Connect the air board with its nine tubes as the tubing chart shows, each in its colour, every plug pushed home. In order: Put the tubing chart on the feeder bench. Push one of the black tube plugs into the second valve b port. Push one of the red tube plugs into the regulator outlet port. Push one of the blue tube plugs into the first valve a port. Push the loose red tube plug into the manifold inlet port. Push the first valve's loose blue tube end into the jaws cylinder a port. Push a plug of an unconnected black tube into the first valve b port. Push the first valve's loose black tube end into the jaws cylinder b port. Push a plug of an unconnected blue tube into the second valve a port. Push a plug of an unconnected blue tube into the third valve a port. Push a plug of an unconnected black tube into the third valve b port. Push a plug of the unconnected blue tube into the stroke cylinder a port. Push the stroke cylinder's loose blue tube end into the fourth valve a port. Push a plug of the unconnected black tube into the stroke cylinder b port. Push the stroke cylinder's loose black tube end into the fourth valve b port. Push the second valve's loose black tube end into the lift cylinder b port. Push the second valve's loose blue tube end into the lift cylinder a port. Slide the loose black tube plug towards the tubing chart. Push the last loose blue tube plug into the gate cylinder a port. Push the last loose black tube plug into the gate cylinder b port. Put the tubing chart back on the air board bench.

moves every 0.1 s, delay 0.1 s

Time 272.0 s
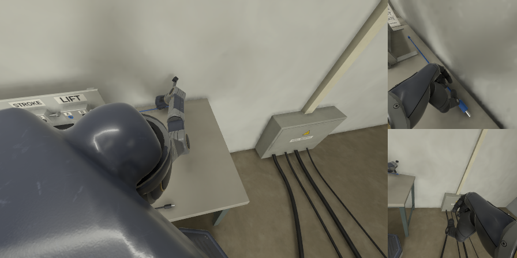C550 R644558193472590535531474592010t517529606i518564608m506544574r490540566l479539559e595567140 L456659434506586551599500488009t518470606i518436608m507456574r490460566l479460559e485612326 E550550

L499513508
L500511505
L502510491
L504508477t497502501
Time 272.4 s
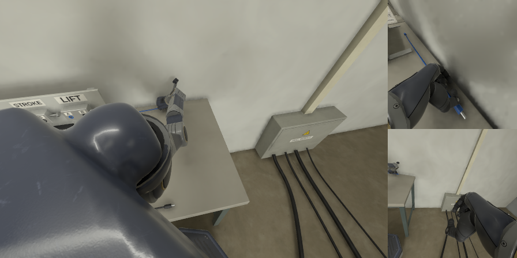C550 R644559193472590535531474592010t517529606i518564608m506544574r490540566l479539559e595567140 L456662438507585552599499488008t520469606i518436608m507456574r490460566l479460559e483607331 E550550

L505508469
L506505470t495502501
L503490481499501501500t496502501
L500479492499503501500t496502501
